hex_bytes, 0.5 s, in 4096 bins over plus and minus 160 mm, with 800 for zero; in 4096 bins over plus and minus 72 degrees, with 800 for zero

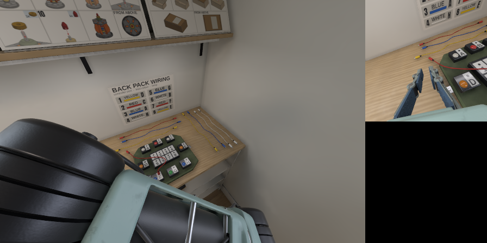R -334 586 330, -30 61 73, 93 0 37, 21. Head 2 42. Camera 683, 0 67 74, 100 0 0

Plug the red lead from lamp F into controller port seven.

74C74B9D4782826855D93800800
